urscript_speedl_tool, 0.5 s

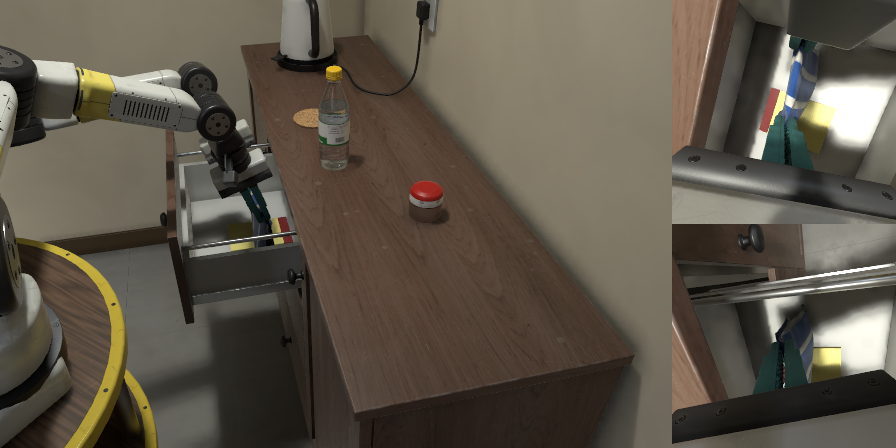R -158 735 1024, 26 95 15, -91 30 -30, 5. L -195 731 1126, 34 94 -5, -90 31 -30, 3. Camera 884, 0 60 80, 100 0 0

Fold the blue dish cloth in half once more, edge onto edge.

speedl(in_tool([0.014, 0.007, 0.011, 0.00, 0.00, 0.00]), a=5) # right
rq_move(255) # right
speedl(in_tool([0.012, 0.008, 0.011, 0.00, 0.00, 0.00]), a=5) # left
rq_move(255) # left
